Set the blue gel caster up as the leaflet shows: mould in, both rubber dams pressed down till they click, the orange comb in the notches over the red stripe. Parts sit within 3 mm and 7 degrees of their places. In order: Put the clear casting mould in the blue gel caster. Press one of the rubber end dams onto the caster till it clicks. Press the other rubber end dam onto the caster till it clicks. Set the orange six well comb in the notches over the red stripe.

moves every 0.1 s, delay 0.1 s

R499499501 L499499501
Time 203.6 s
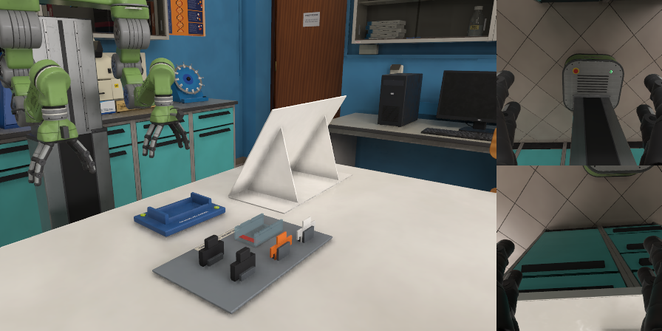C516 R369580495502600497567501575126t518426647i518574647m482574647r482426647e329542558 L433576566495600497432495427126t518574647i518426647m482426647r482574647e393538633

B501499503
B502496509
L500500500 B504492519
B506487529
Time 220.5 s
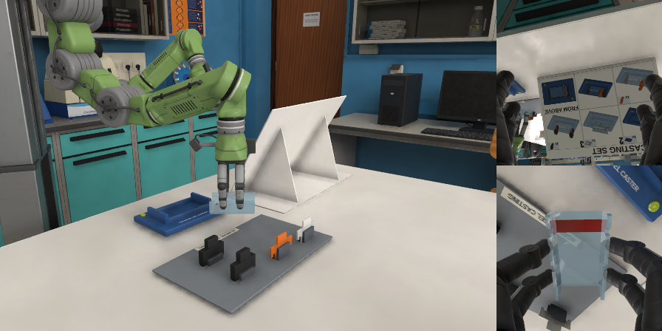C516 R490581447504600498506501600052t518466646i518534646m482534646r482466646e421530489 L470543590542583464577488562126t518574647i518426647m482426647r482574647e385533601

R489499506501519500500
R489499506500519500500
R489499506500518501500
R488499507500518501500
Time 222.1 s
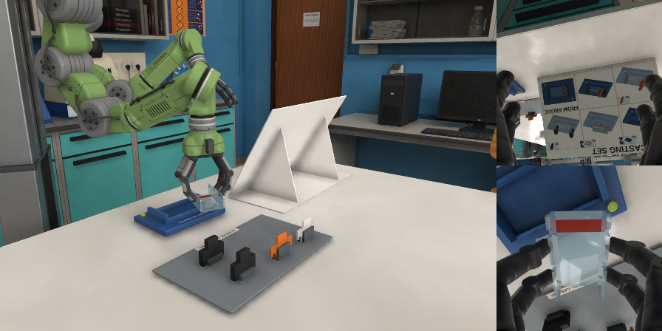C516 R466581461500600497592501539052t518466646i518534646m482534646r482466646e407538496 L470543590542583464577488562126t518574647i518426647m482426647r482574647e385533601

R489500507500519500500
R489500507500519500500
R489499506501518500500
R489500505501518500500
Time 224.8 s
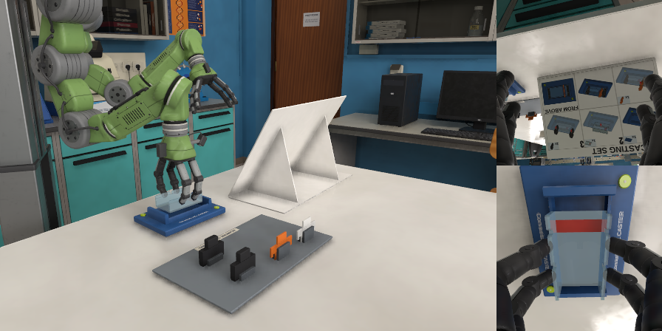C516 R450586480497600498574501433052t518466646i518534646m482534646r482466646e390546504 L470543590542583464577488562126t518574647i518426647m482426647r482574647e385533601

R501503499
R499503501
R499504501
R499504500
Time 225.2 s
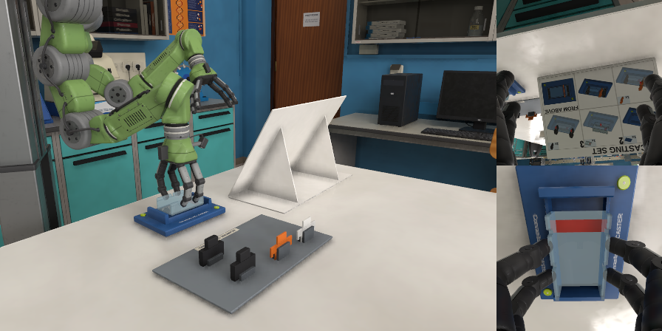C516 R451587480497600499574502433052t518466646i518534646m482534646r482466646e391547504 L470543590542583464577488562126t518574647i518426647m482426647r482574647e385533601

R499504500
R499504501
R498504501
R499504501
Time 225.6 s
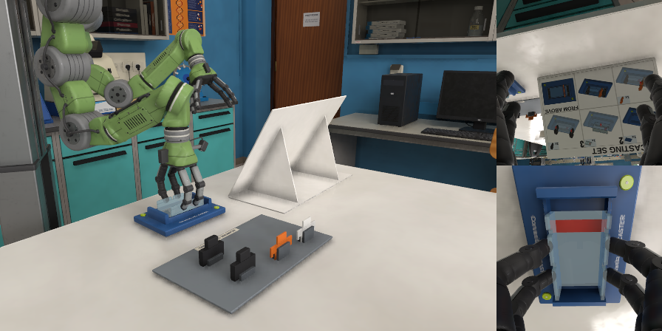C516 R451589480497600499574502433052t518466646i518534646m482534646r482466646e391547504 L469543590542583464577488562126t518574647i518426647m482426647r482574647e385533601

hold
R499500500
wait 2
Rt500509498i500487498m500487498r500513498
R498501500t500499500i500499500m500499500r500501500
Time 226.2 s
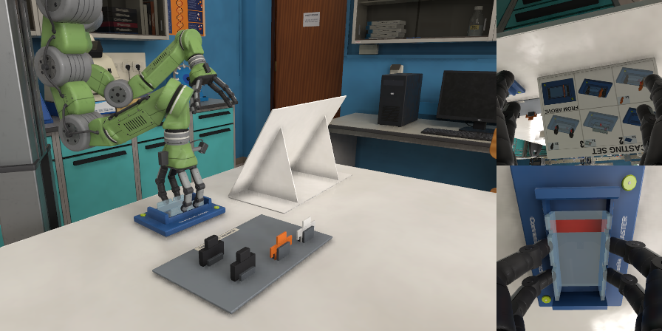C516 R451590480497600499574502433054t518465646i518535646m482535646r482465646e390548504 L470543590542583464577488562126t518574647i518426647m482426647r482574647e385533601

Ri500501500m500501500r500499500
Rt500499500i500501500m500501500r500499500
Rt500498500i500501500m500501500r500498500
Rt500497500i500502500m500502500r500498500
Rt500492500i500508500m500509500r500492500
Rm500508500
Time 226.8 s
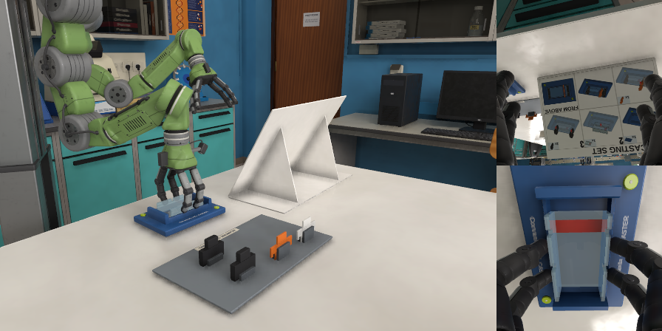C516 R451591480497600499574502433058t518463646i518537646m482537646r482463646e390548504 L470543590542583464577488562126t518574647i518426647m482426647r482574647e385533601

hold
Ri500502500
R499498500
R499493500
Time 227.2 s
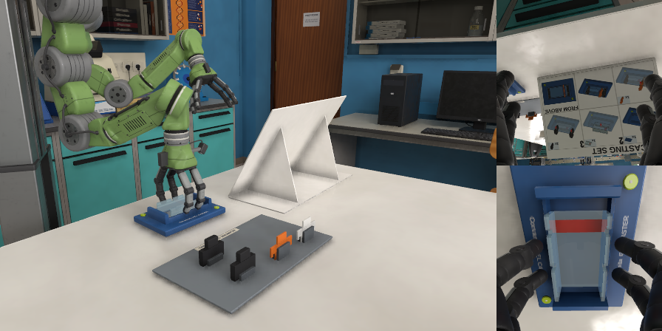C516 R451591480497600499574502433072t518456646i518544646m482544646r482456646e390548504 L470543590542583464577488562126t518574647i518426647m482426647r482574647e385533601

R499487501
R499483500
R499484499
R499490500
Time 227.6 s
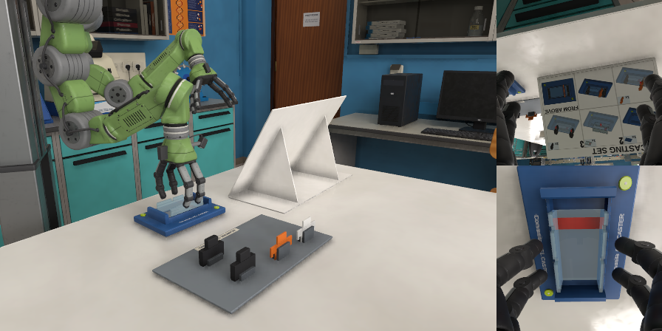C516 R451585480497600499574501433072t518456646i518544646m482544646r482456646e391546504 L470543590542583464577488562126t518574647i518426647m482426647r482574647e385533601

hold
R499499500
hold
Re496492502
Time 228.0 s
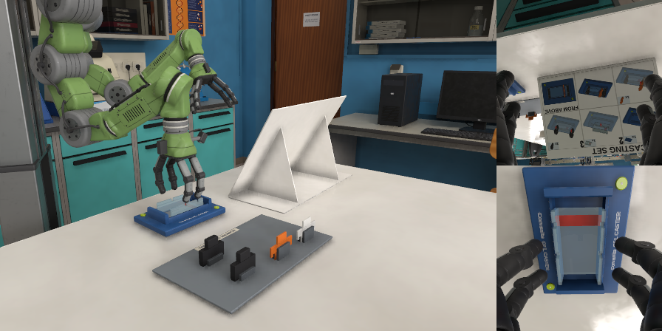C516 R451584480497600499574502433072t518456646i518544646m482544646r482456646e392545503 L470543590542583464577488562126t518574647i518426647m482426647r482574647e385533601

hold
hold
R503496489t500503500i500497500m500497500r500503500
R509493476t500509500i500491500m500491500r500509500
R512493470t500512500i500488500m500488500r500512500
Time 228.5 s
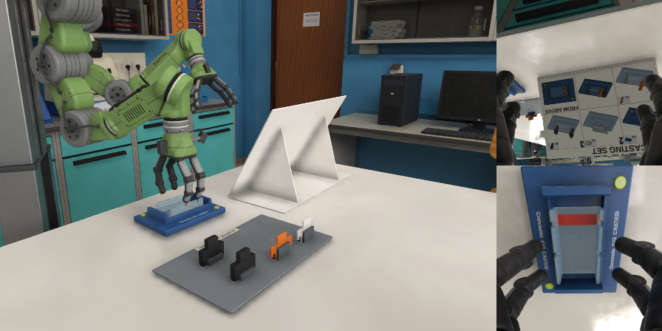C516 R452583476497600499574502433069t518457646i518543646m482543646r482457646e395544502 L469543590542583464577488562126t518574647i518426647m482426647r482574647e385533601

R512493470499499500500t500512500i500488500m500488500r500512500
R512493471t500510500i500489500m500489500r500511500
R512494472t500504499i500493499m500493499r500507499
R512495473t500501500i500499500m500499500r500501500
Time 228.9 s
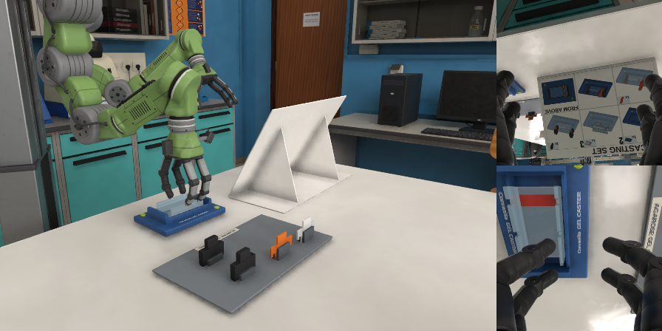C516 R458580463496600499575502434041t518472646i518529647m482529646r482471646e404541495 L470543590542583464577488562126t518574647i518426647m482426647r482574647e385533601

R512496473t500500501i500499500m500499500r500501500
R512498472499499499500t500508499i500489498m500489498r500511498
R511499472t500501500i500498500m500499500r500501500
R510499472t500504499i500494499m500495499r500505499
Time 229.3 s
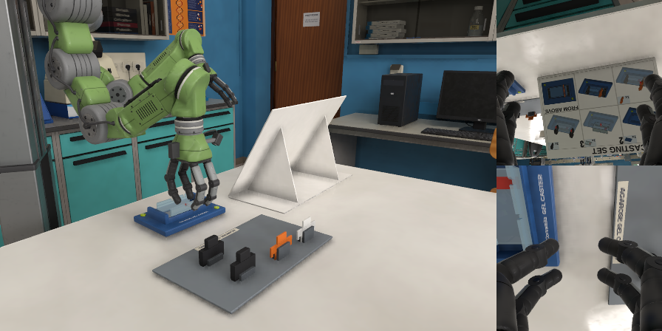C516 R463580451497600499576502435030t518476646i518523645m482523645r482477645e412540488 L470543590542583464577488562126t518574647i518426647m482426647r482574647e385533601

R510499473500499500500t500498501i500504501m500504501r500496501
R510499472
R511498470499499499500m500503501r500497501
R511497470
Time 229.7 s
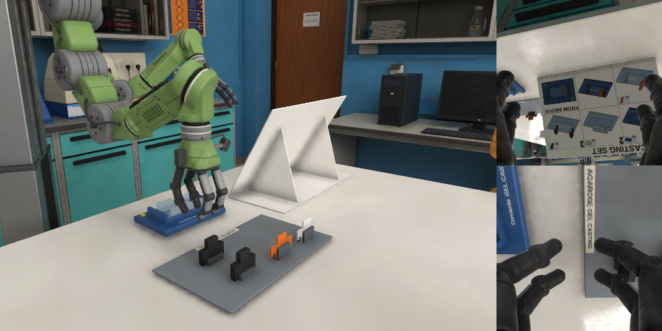C516 R467580440496600499576502435033t518475646i518524646m482525646r482475646e418538481 L470543590542583464577488562126t518574647i518426647m482426647r482574647e385533601

R511498470
R511502471
R511506475499499499500
R506505485
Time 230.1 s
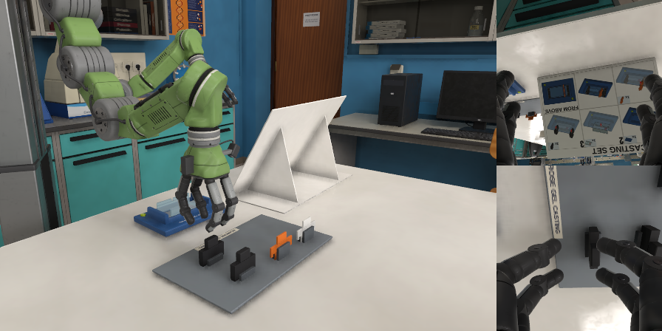C516 R473580427497600499577502436035t518475647i518526646m482526646r482474646e425534472 L470543590542583464577488562126t518574647i518426647m482426647r482574647e385533601

hold
hold
R498498502499500500500
hold
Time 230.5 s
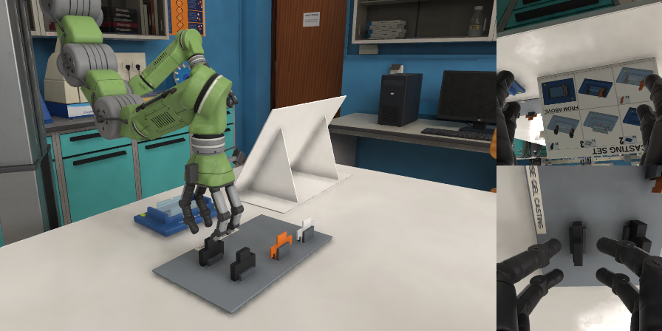C516 R475582423497600498577501436035t518475647i518526646m482526646r482474646e426533470 L470543590542583464577488562126t518574647i518426647m482426647r482574647e385533601

hold
R499504501
R498508502500501499500
R497509502
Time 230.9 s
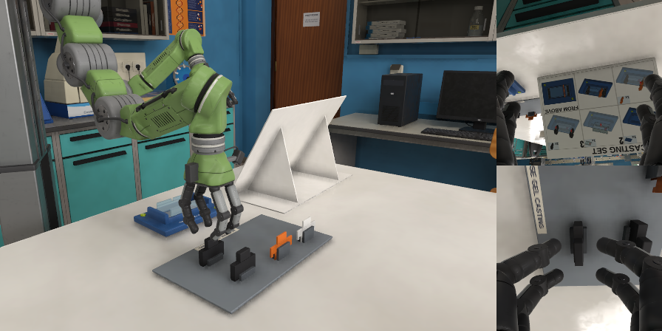C516 R475583423497600498577501436035t518475647i518526646m482526646r482474646e426533470 L470543590542583464577488562126t518574647i518426647m482426647r482574647e385533601

R496509502
R497509501
R498508501
hold
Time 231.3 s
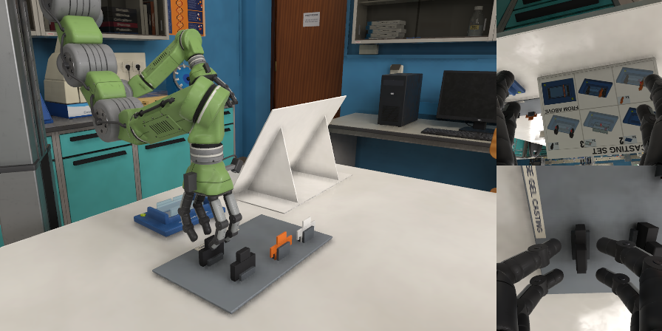C516 R474587424498600498577501436035t518475647i518526646m482526646r482474646e425535471 L470543590542583464577488562126t518574647i518426647m482426647r482574647e385533601

hold
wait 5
R498499501
hold
hold
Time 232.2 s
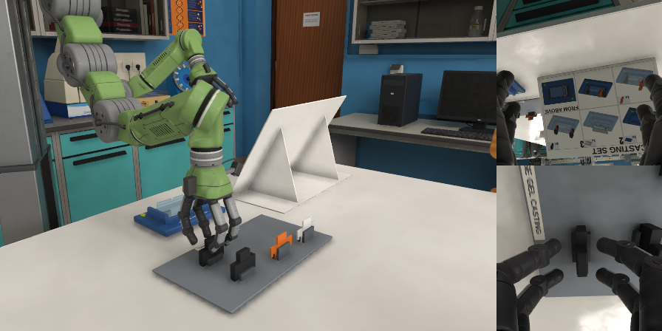C516 R474588424498600498577501436035t518475647i518526646m482526646r482474646e425535471 L470543590542583464577488562126t518574647i518426647m482426647r482574647e385533601

hold
R500499500t500505500i500496500m500496500r500504500
R502500499
Rt500505500i500496500m500496500r500504500
Rt500505500i500496500m500496500r500504500
Rt500505500i500496500m500496500r500504500
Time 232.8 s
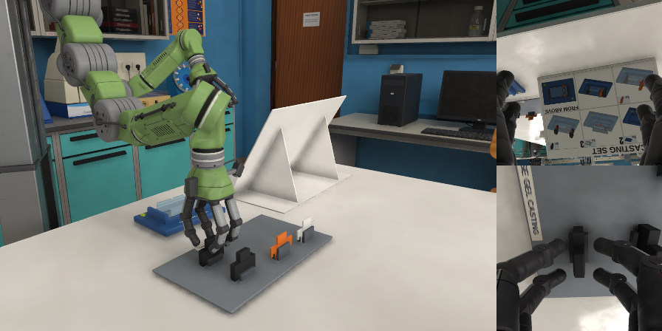C516 R475589423497600498577501436025t518480647i518522646m482522646r482478646e425535471 L470543590542583464577488562126t518574647i518426647m482426647r482574647e385533601

Rt500505500i500496500m500496500r500504500
Rt500505500i500496500m500496500r500504500
Rt500505500i500496500m500496500r500504500
Rt500505500i500496500m500496500r500504500
